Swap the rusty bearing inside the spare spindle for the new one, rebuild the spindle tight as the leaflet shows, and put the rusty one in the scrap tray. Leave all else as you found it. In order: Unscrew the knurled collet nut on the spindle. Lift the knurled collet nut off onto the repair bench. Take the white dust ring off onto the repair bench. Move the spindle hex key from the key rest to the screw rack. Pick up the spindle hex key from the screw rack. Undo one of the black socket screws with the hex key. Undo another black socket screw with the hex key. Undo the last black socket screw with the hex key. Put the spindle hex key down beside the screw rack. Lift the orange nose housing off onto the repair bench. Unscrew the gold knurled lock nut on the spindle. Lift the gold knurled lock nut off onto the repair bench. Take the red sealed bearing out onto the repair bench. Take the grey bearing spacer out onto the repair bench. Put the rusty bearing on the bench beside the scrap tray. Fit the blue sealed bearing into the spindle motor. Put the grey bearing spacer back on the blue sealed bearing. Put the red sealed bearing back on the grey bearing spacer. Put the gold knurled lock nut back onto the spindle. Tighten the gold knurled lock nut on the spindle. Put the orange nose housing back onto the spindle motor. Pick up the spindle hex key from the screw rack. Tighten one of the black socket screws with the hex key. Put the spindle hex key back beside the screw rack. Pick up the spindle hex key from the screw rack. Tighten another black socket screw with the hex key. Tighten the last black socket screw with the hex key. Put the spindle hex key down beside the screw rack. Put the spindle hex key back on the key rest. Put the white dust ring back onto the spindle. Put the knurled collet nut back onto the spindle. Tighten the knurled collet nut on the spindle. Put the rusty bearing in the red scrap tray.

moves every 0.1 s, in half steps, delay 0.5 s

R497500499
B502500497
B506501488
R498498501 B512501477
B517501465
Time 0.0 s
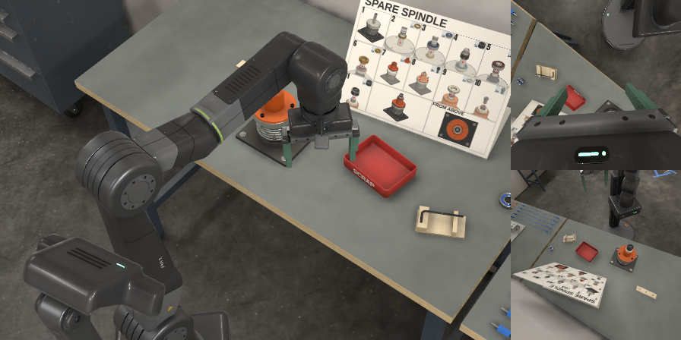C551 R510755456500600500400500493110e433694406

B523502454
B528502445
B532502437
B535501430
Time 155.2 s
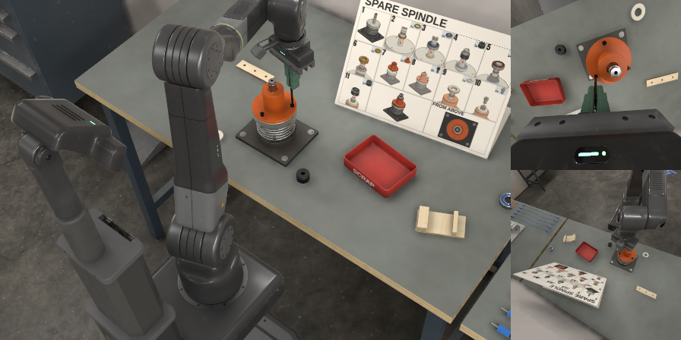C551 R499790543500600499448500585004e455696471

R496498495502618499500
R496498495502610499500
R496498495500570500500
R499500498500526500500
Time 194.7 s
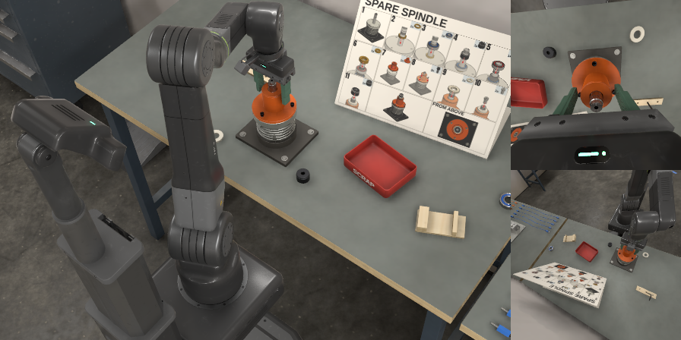C551 R487799544500600500423500564070e452696471

R499498498500500500460
R500498497500500500490
R500496497500500500490
R500492497500500500490
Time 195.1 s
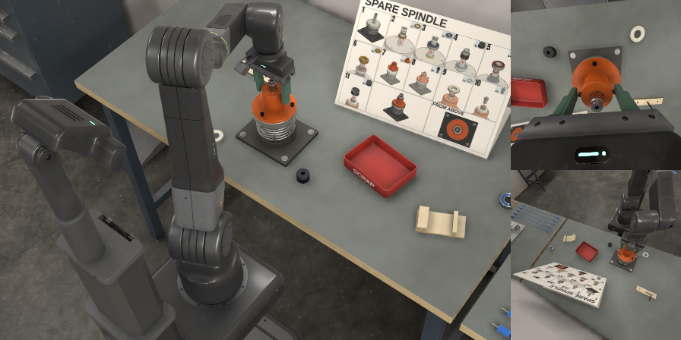C551 R487799544500600500423500564070e452696470

R500488497
hold
hold
hold
hold
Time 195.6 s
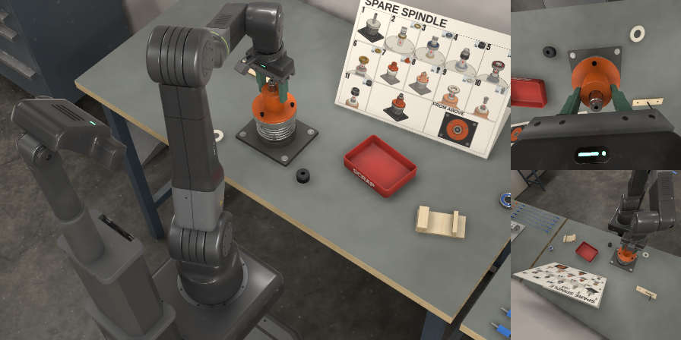C551 R487799544500600500423500564054e452696471

hold
R499474498
R499448498
R500432497
R502428499
R500426497
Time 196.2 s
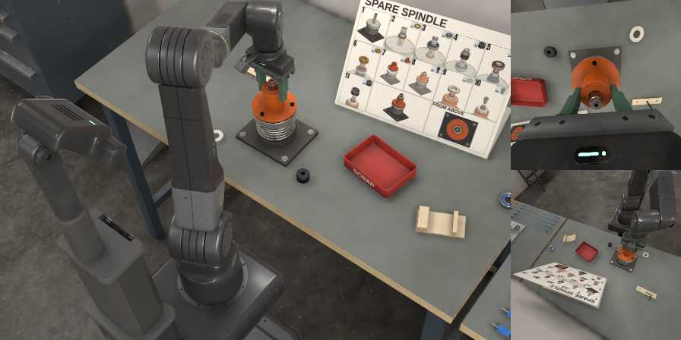C551 R487798544500600500423500564054e452696470

R499428498
R496428501
R491432505
R475448516
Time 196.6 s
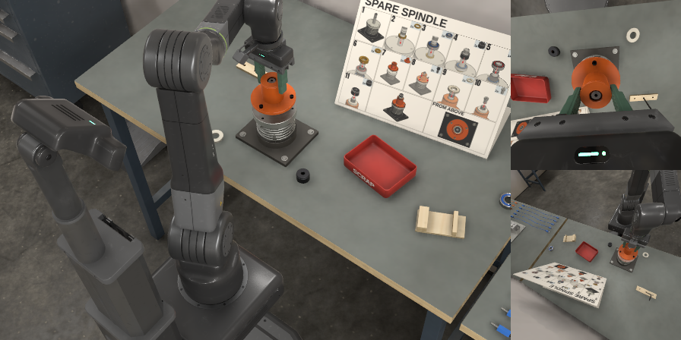C551 R487789544500600500423500564054e451695466

R455470530
R434502546
R422530553
R421558559
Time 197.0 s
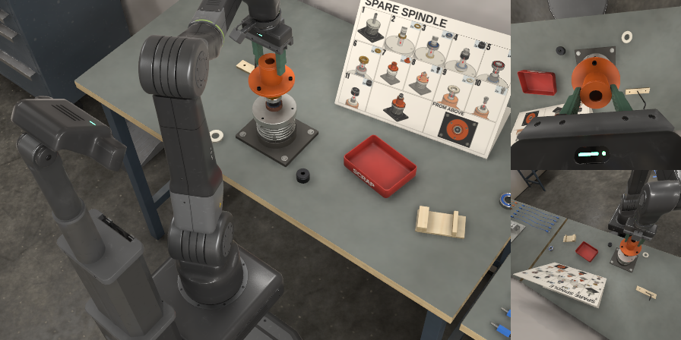C551 R486776544500600500423500564054e450695462

R428576558
R440594553
R452604548
R465612542
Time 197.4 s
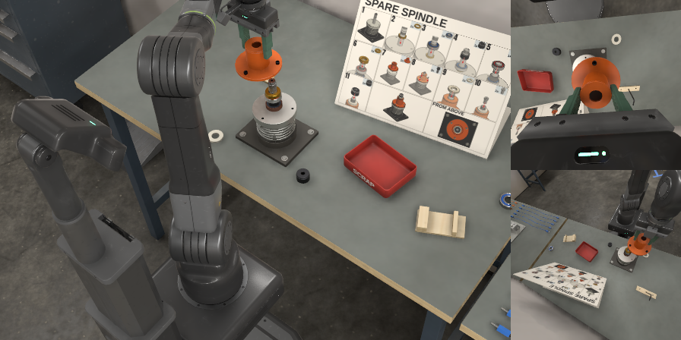C551 R477767551501600500423500564054e448695464

R477616538
R488618529
R493612519
R496592508
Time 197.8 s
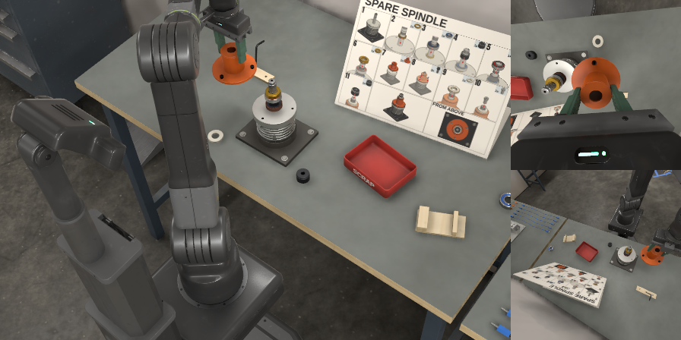C551 R462783563501600500423501564054e446698476

R500568500
R503544497
R503524497
R500510497
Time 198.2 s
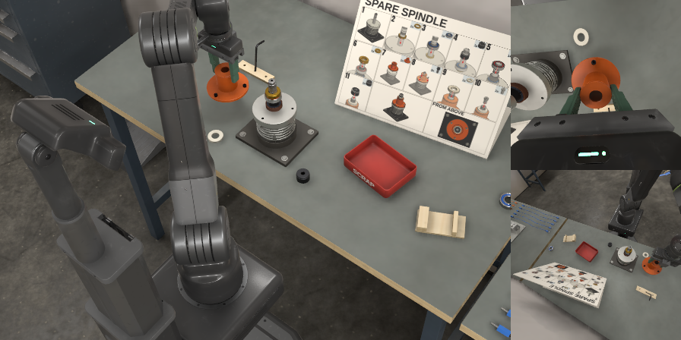C551 R456808572500600500423501564054e443704493

R500500497
hold
hold
R500500497500502500514
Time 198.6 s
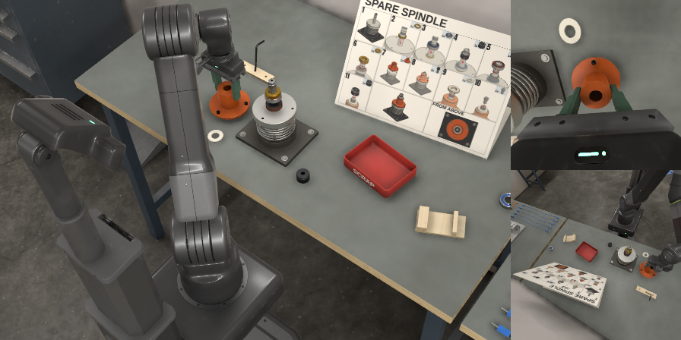C551 R455825574500600500423500564054e443709502

R500500497500502500512
hold
hold
R500484497
R500460497
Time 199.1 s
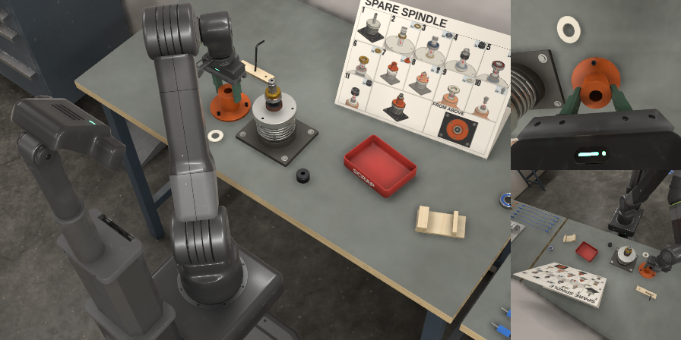C551 R455826574500600500423500564054e443709503

R505436493501514502500
R514424486500542500500
R523420478500568500500
R530424470500586500500
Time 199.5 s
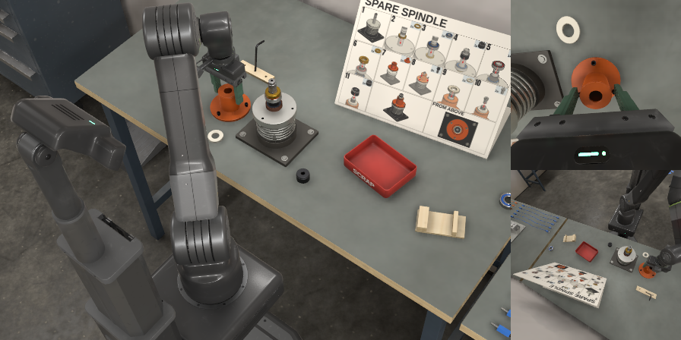C551 R455827574500600500424500565068e443709503

R536430465500594500500
R537438463500596500500
R537442463500596500500
R539446462500594500500
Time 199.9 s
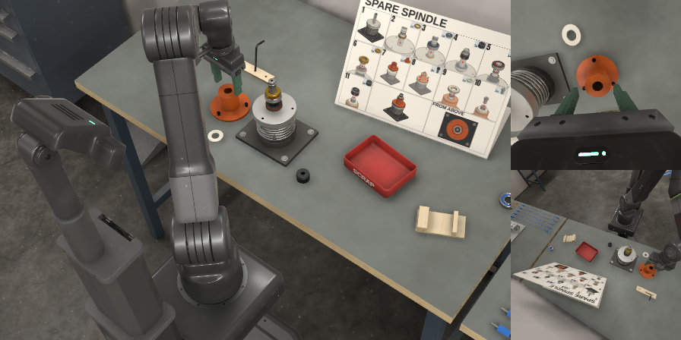C551 R457815572500600500434500575066e444705496

R540450461499594498500
R542452460499596498500
R543452458500596500500
R546454456500596500500
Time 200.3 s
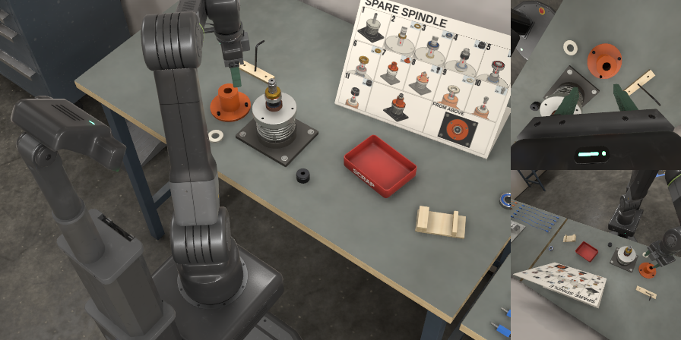C551 R464800566500600500495500600066e446700484

R549460453500590500500
R551470449500580500500
R542494457499564498500
R528522471499544498500
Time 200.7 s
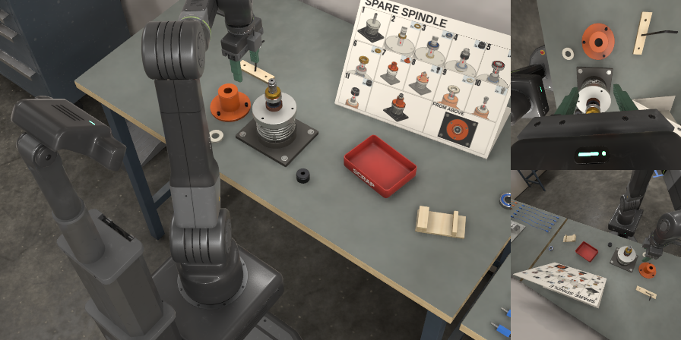C551 R472789558500600500561500579066e448697475

R514548488499526498500
R505564496500512500500
R502562499
R500546497
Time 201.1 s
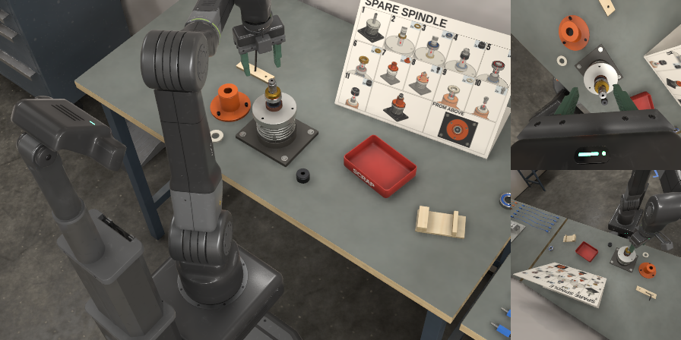C551 R483781548500600500597500524066e450695466

R499528498
hold
hold
hold
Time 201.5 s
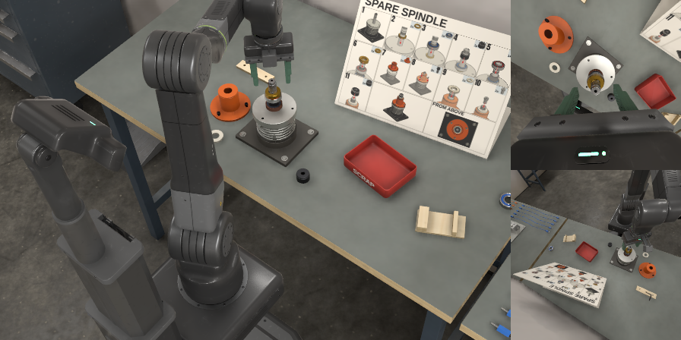C551 R487787545500600499600500502066e451695467

R500498497500500500460
R500500497500500500460
R502500499500500500460
hold
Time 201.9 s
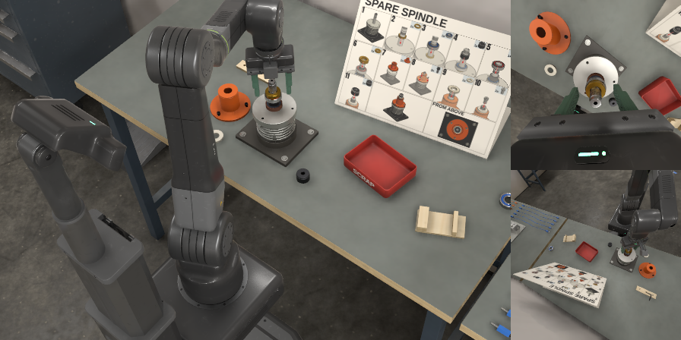C551 R487796545500600499600500501066e452696470

hold
R499498498500500500460
R502498499500500500490
R502498499502500499490
R502498499502472499490
R502498499500426500500
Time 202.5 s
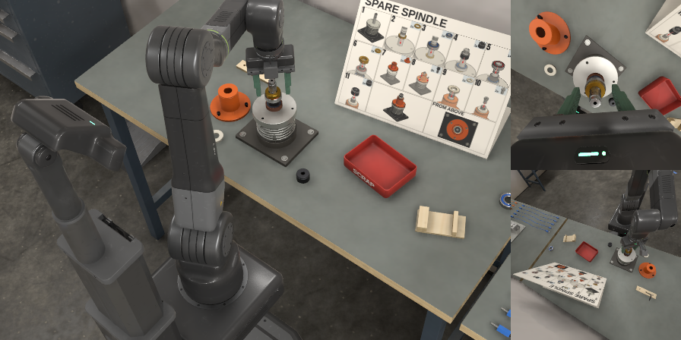C551 R487796545500600499600500501060e452696470

R502498499500392500500
R502498499500380500500
R502498499500378500500
R502498499500380500500
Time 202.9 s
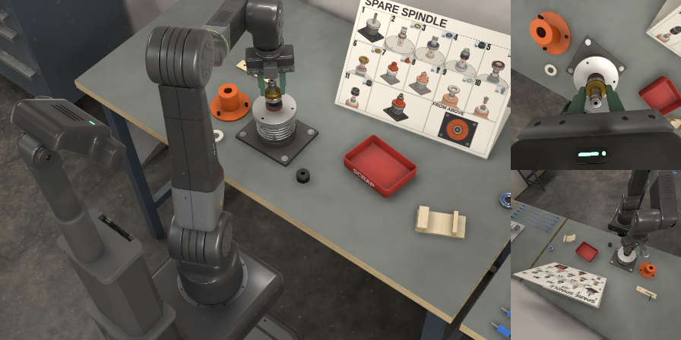C551 R486796545500600500600500501037e452696470

R502498499500380500500
R502498499500380500500
R500498497500382500500
R500498497500382500500
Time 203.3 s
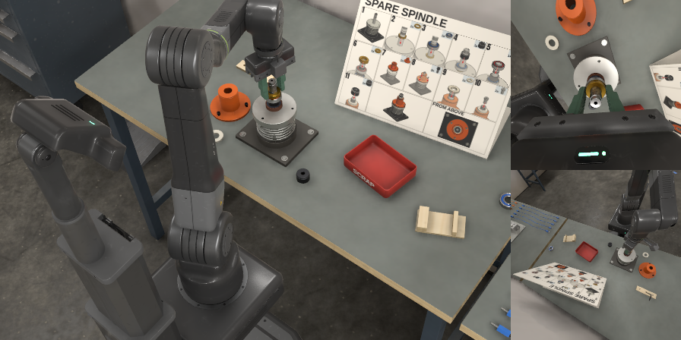C551 R487796545500600500577500564037e452696470

R500498497500380500500
R500498497500380500500
R500498497500382500500
R500498497500382500500
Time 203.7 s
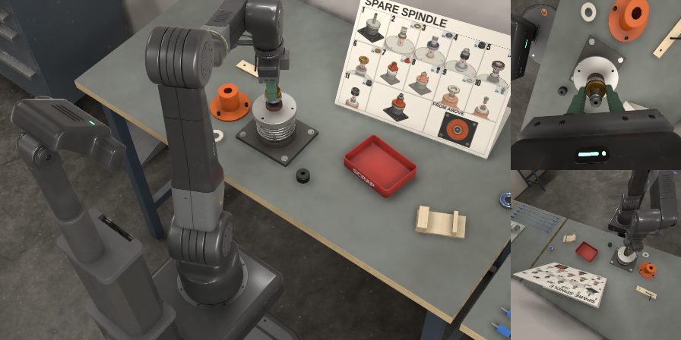C551 R487796545500600500498500600037e452696470

R500498497500380500500
R500498497500380500500
R500498497500380500500
R500498497500380500500
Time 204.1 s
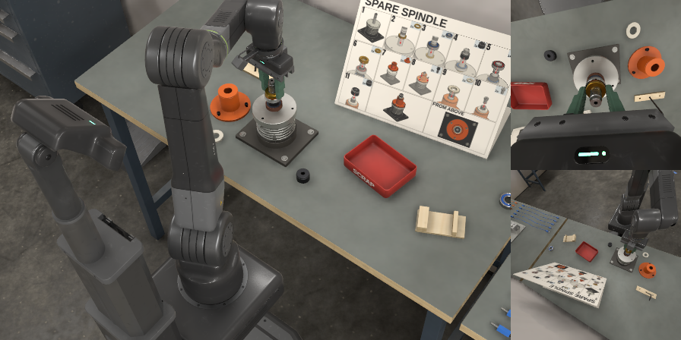C551 R487796545500600500421500562037e451696470

R500498497500382500500
R500498497500382500500
R500498497500380500500
R502498499500380500500
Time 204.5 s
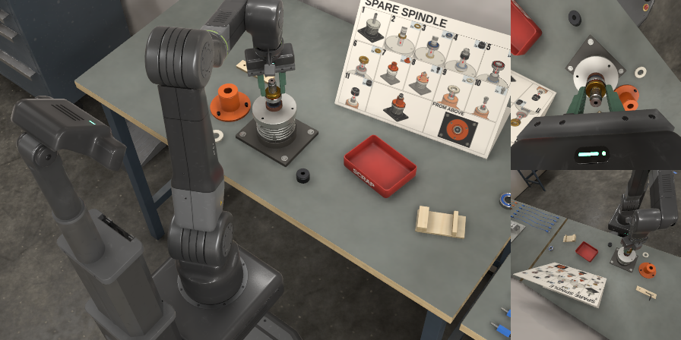C551 R486796545500600501401500489037e451696469

R502498499500380500500
R502498499500382500500
R502498499500382500500
R502498499500380500500
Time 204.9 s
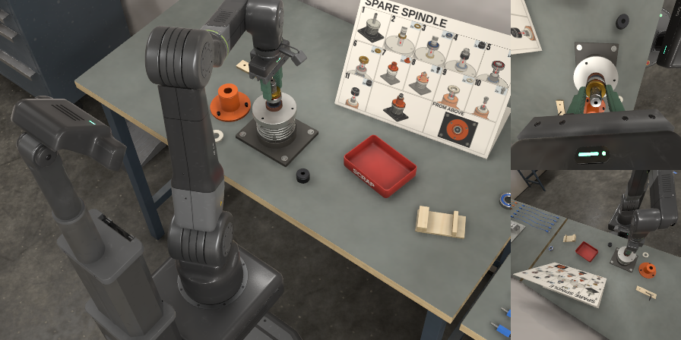C551 R486796545500600500455500411037e452696469

R502498499500406500500
R502498499500454500500
hold
hold
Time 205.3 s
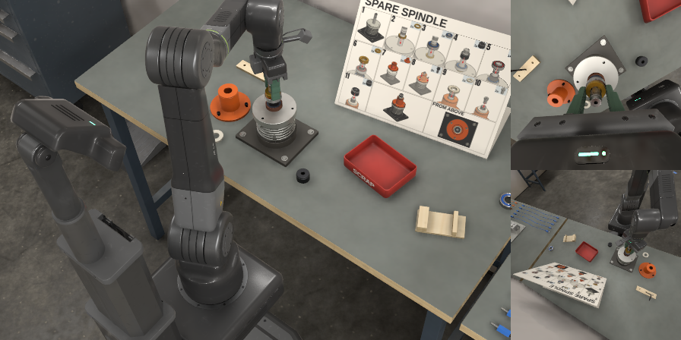C551 R486796545499600500541500409037e452696470

R502498499500500500514
R502498499500500500508
hold
hold
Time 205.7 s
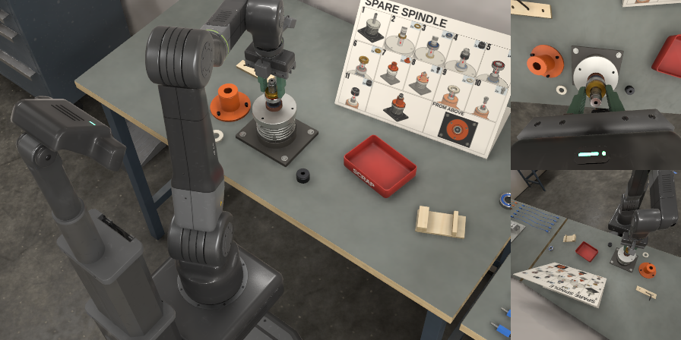C551 R486796545500600500587500451037e452696470

hold
hold
R499500498500510500500
R499500498500550500500
R500500497500594500500
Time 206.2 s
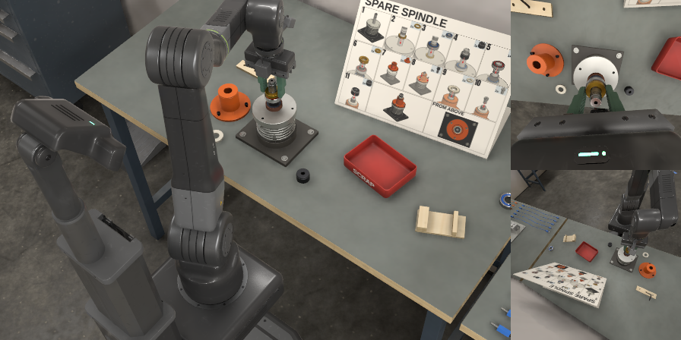C551 R487796545500600500588500452043e452696470

R500498497500614500500
R499498498500618500500
R500498500500620500500
R500500500500620500500
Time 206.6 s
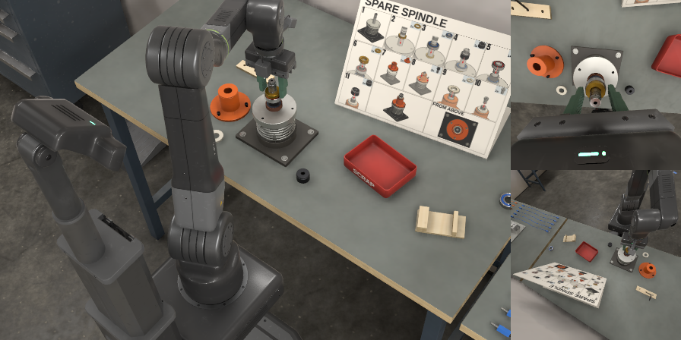C551 R487796545500600500584500446045e452696470

R500500497500618500500
R500500497500618500500
R502498499500620500500
R500498500500620500500
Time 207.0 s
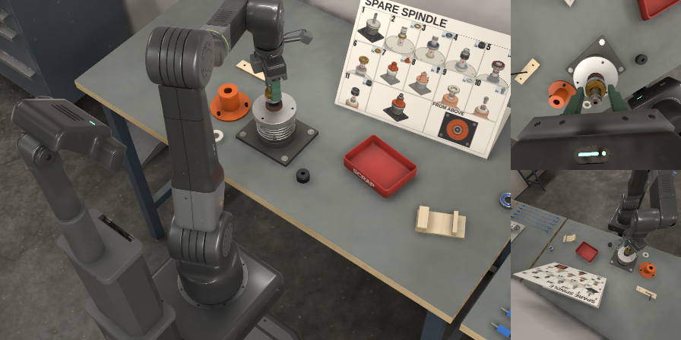C551 R487796545499600500516500401045e452696470

R499500498500618500500
R499500498500618500500
R500500497500620500500
R500498497500620500500
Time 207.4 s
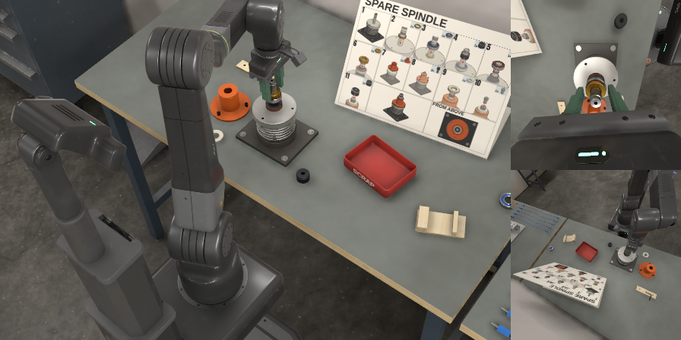C551 R487796545499600501434500425045e452696469

R499498498500618500500
R500500500500618500500
R500500500500618500500
R500500497501620502500
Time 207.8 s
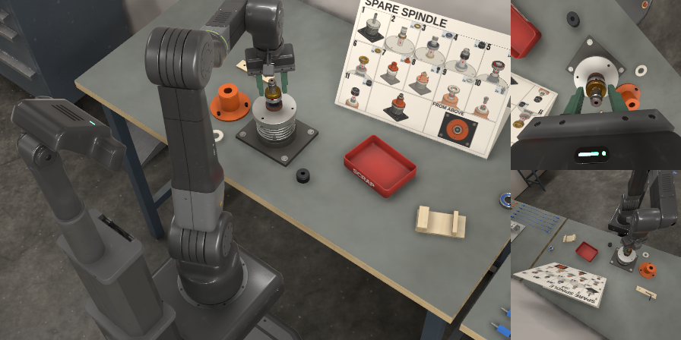C551 R487796545500600501400500504045e451696469

R500498497501620502500
R500498497500618500500
R500500500500618500500
R500500500500620500500
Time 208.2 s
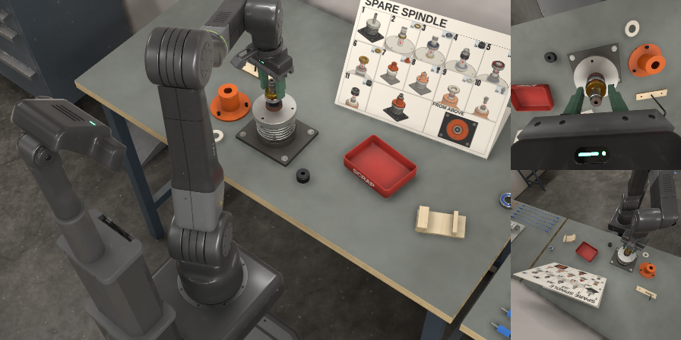C551 R487796545501600500440500580045e451696469

R500498497500620500500
R500498497500618500500
R499498498502618499500
R499500498500612500500
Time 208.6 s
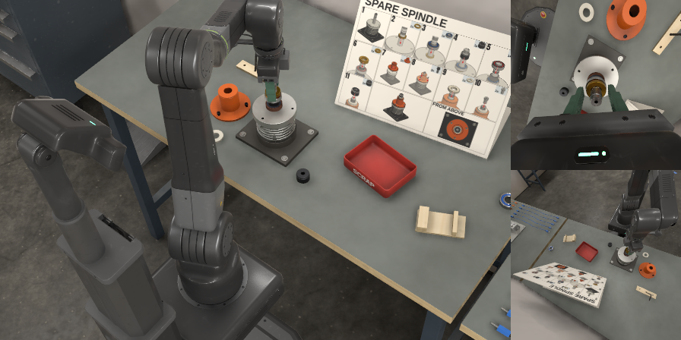C551 R487796544500600500524500597045e451696469

R499500498500570500500
R502500499500526500500
hold
hold
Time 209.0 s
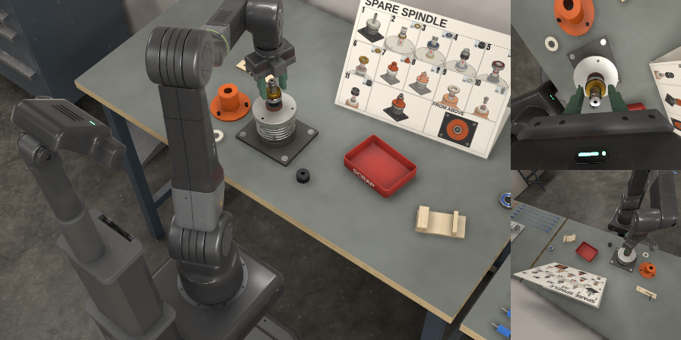C551 R487796544500600499590500543045e452696470

R499498498
hold
hold
R500500500
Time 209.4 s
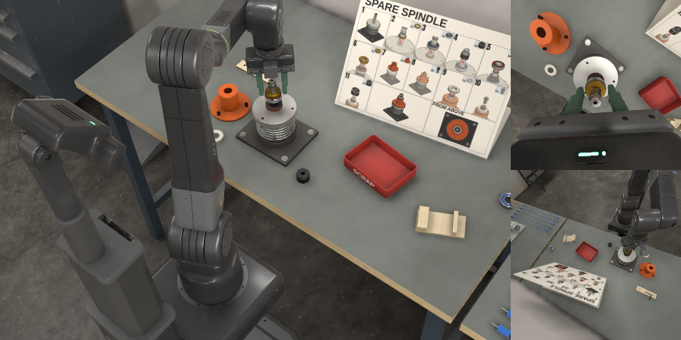C551 R487796544500600499600500501045e452696470

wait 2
R499498498
hold
R499500498500500500460
R499500498500500500460
R499500498500500500460
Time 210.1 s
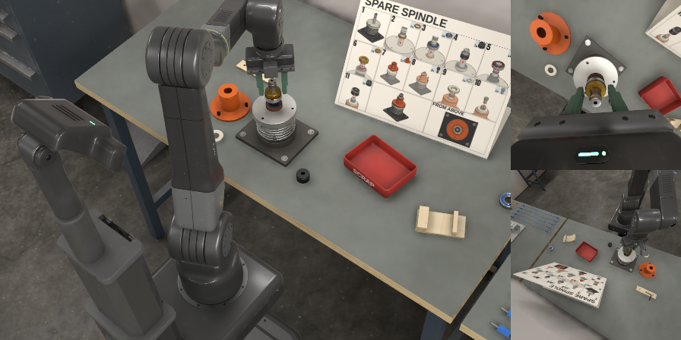C551 R487796545500600499600500501045e452696470

hold
R502498499
R499498498500500500463
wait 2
R499498498500472500500
R499498498500426500500
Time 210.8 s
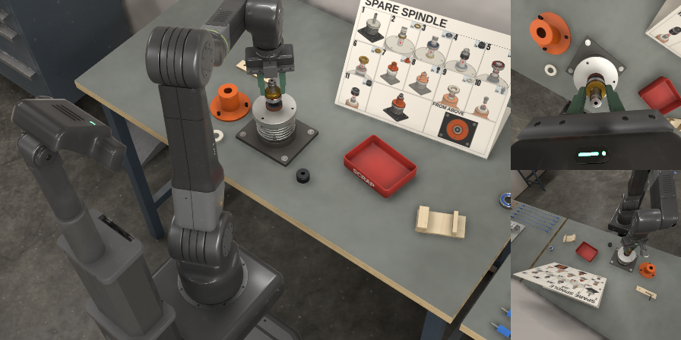C551 R486796545500600499600500501037e452696470

R499498498500394500500
R499498498500382500500
R499498498500380500500
R500498500500382500500
R500498500500382500500
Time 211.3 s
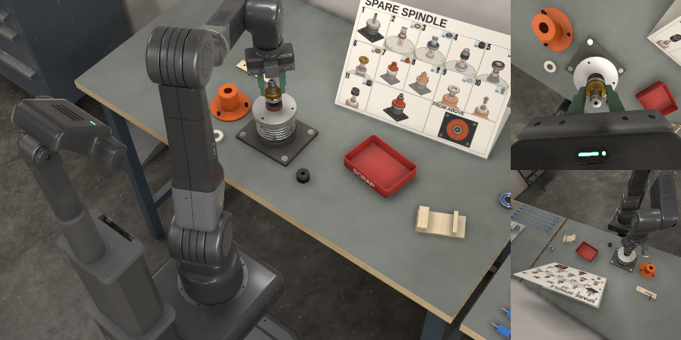C551 R486796545500600499599500517037e452696470

R500498500500380500500
R500498500500380500500
R500498500500380500500
R500498500500382500500
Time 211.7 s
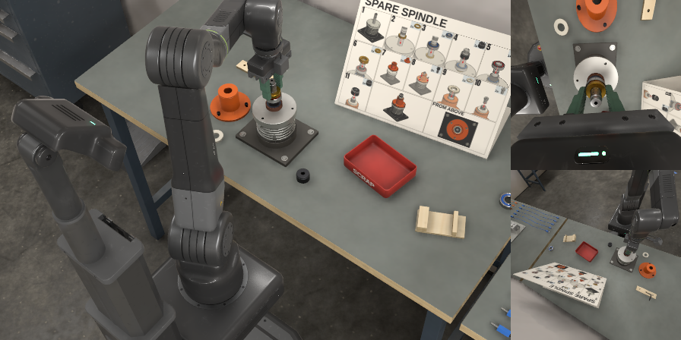C551 R486796545501600500551500586037e451696470

R500498500500382500500
R500498500500380500500
R500498500500380500500
R500498500500382500500
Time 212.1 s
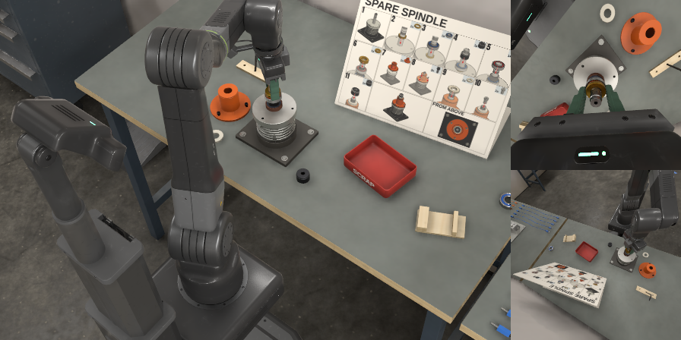C551 R486796545501600500466500594037e451696469

R500498500500382500500
R500498500500380500500
R500498500500380500500
R500498500500380500500
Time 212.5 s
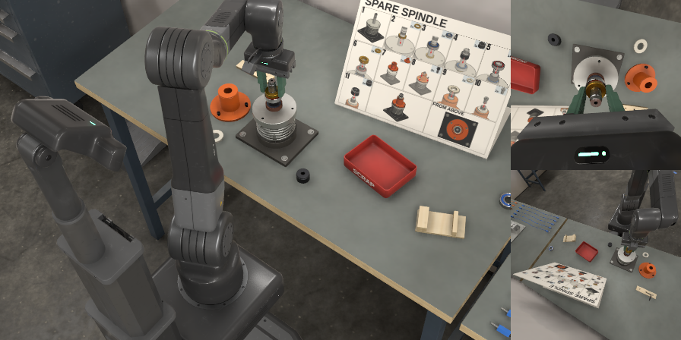C551 R486796545500600501406500533037e451696469

R499498498500382500500
R499498498500382500500
R499498498500380500500
R499498498500380500500
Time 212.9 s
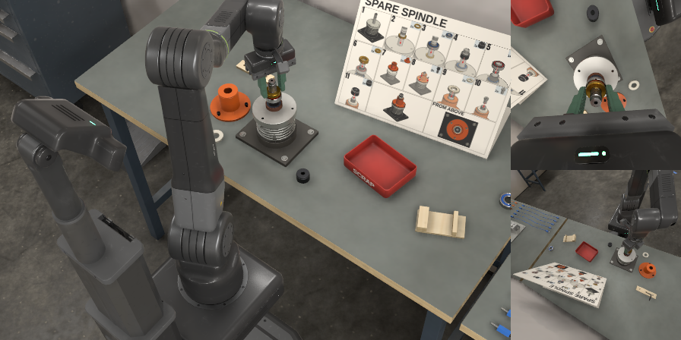C551 R487796545500600501415500448037e452696469

R499498498500380500500
R499498498500382500500
R499498498500382500500
R499498498500406500500
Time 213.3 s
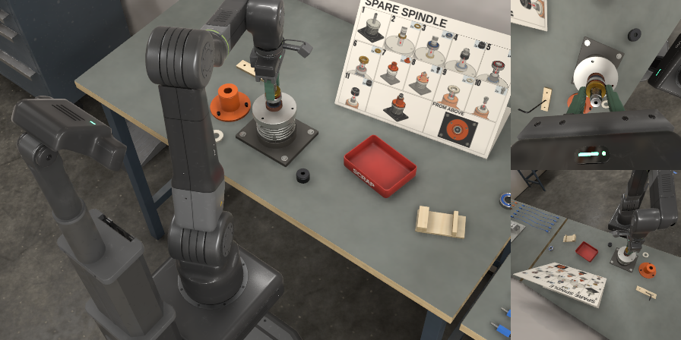C551 R487796545499600500486500401037e452696469

R499498498500454500500
R499498498500488500500
hold
hold
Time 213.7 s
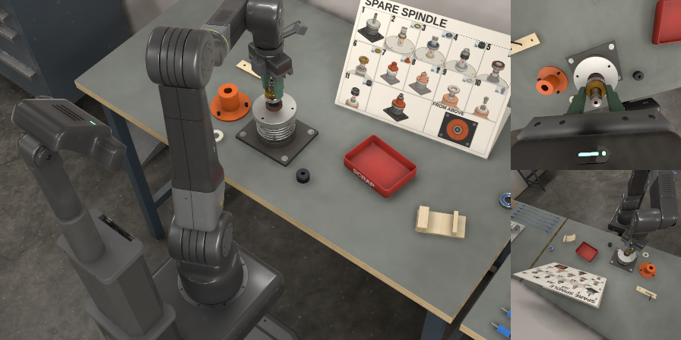C551 R487796545499600500560500420037e452696470

R499498498500500500514
R499498498500500500508
hold
hold
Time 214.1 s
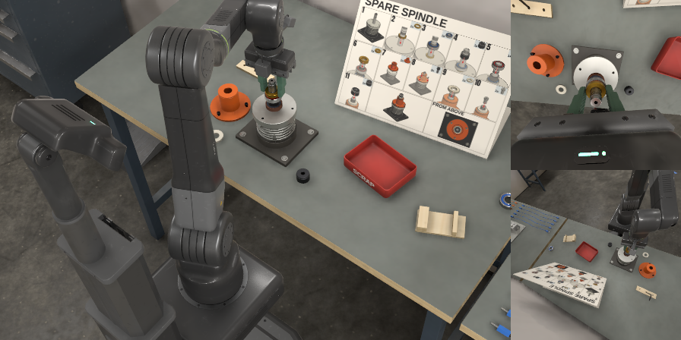C551 R487796545500600499588500452037e452696470

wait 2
R500500497500526500500
R500500497500574500500
R500500500500608500500
R500498500500618500500
R502498499500618500500
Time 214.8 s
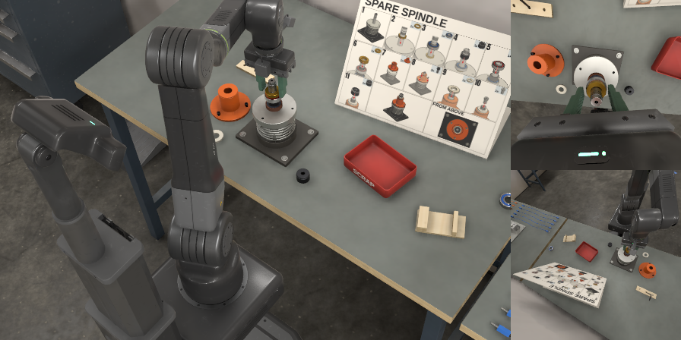C551 R486796545500600499588500452045e452696470

R500498497500618500500
R499500498500620500500
R499500498499620498500
R502500499499618498500
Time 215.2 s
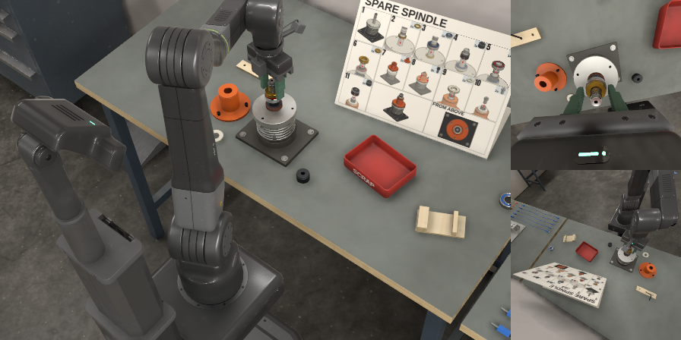C551 R486796545499600500557500417045e452696470

R502500499500618500500
R499498498500620500500
R499498498500620500500
R499500498500618500500
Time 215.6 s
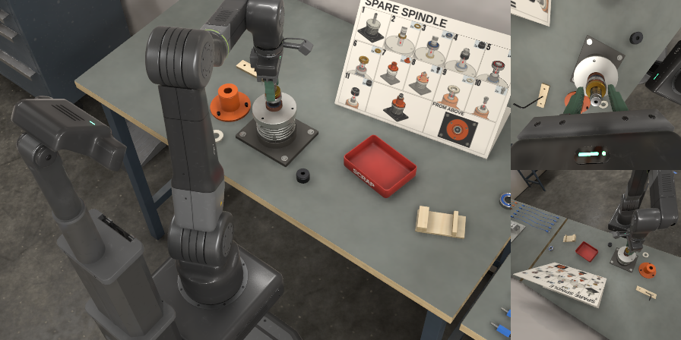C551 R486796545499600500483500401045e452696469

R502500499500618500500
R502498499500620500500
R499498498500620500500
R499500498502618499500
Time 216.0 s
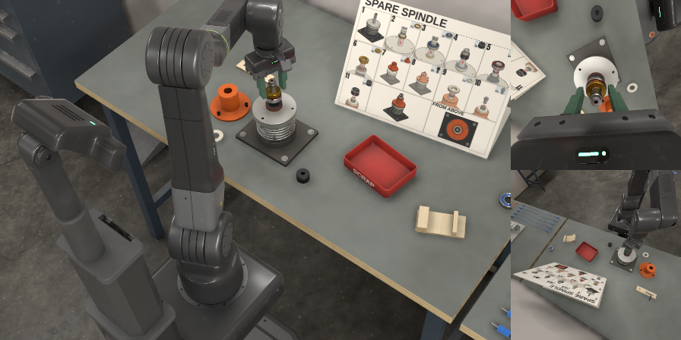C551 R487796545500600500413500451045e452696469

R500500497502618499500
R500498497500620500500
R499498498500620500500
R500500500500618500500
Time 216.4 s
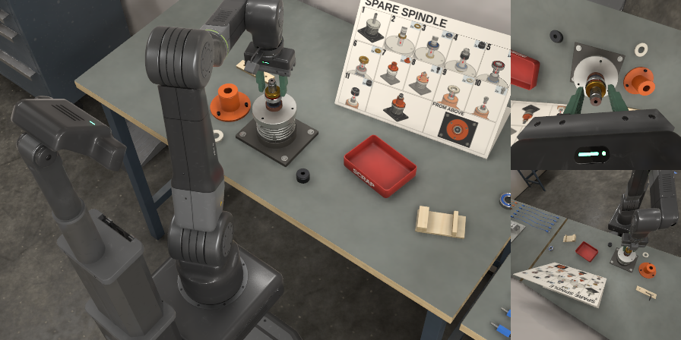C551 R487796545500600500412500547045e452696470

R502500499500618500500
R502500499500620500500
R499498498502620499500
R499498498502618499500
